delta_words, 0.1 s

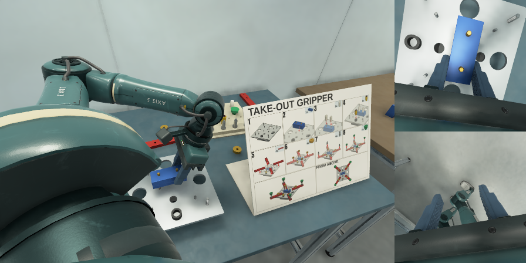R 485 357 -227, 0 100 0, -5 0 -100, 60. L -54 418 323, -39 91 -12, -28 0 96, 36. Base. Head 50 40. Camera 524, 0 64 77, 100 0 0

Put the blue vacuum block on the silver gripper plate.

L right 1 down 4 tipaway 0 close 36
